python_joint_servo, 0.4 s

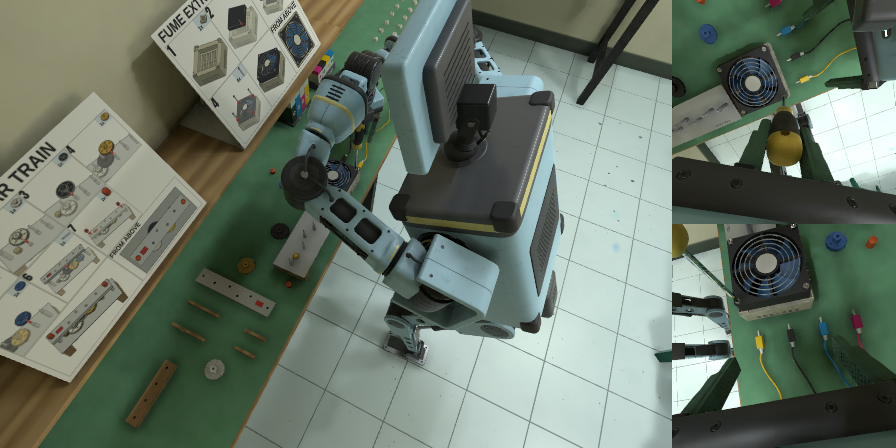R joints 98 64 -71 116 102 -71 -42, 450 -214 905, 0 50 -86, 100 1 1, 110. L joints 129 -6 -79 87 100 -101 58, 393 -114 1036, 0 0 -100, -60 -80 0, 32. Torso joints 388. Base. Camera 119 595 1892, 21 -43 -88, -90 -43 0
right.servo_j([1.709, 1.113, -1.247, 2.030, 1.772, -1.233, -0.738])
right.gripper.move(0.110)
left.servo_j([2.246, -0.107, -1.378, 1.515, 1.743, -1.755, 1.015])
left.gripper.move(0.032)
torso.move(0.388)
base.move(0.000, 0.000, 0.000)

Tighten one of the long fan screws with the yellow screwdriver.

right.servo_j([1.709, 1.113, -1.247, 2.031, 1.772, -1.232, -0.738])
left.servo_j([2.254, -0.107, -1.366, 1.511, 1.749, -1.761, 1.001])
left.gripper.move(0.000)
